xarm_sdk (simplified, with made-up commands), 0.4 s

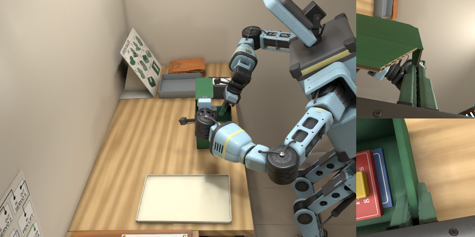R 497 -56 46, 43 7 -90, 17 -98 0, 9. L 529 175 230, 17 -99 0, -2 0 100, 2. Base. Camera 266 1580 970, 23 -84 -50, -97 -22 -7
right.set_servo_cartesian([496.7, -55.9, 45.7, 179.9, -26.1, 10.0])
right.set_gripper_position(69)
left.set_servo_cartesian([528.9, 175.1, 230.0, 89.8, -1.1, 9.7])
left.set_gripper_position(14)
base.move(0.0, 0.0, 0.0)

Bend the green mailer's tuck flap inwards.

right.set_servo_cartesian([496.5, -56.2, 40.7, 179.8, -26.1, 10.3])
right.set_gripper_position(0)
left.set_servo_cartesian([538.5, 176.0, 209.1, 89.4, -37.8, 10.4])
left.set_gripper_position(2)
base.move(0.2, -0.1, 0.0)
